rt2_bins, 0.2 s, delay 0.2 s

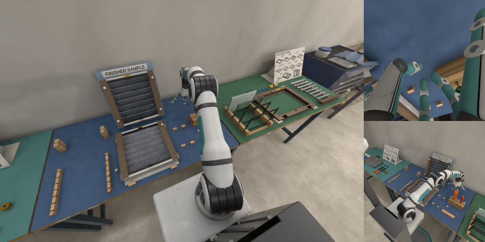R 727 -190 130, -1 0 -100, -100 -10 1, 24, tips 0 -20 147, 111 -36 131, 12 16 147, -12 16 147, -109 -35 133. Base. Camera 15 155 846, 59 -26 -77, -40 -92 0

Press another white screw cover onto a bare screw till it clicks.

0 128 97 125 128 129 117 216 128 128 128 128 128 128 128 128 128 128 128 128 128 128 128 128 128 128
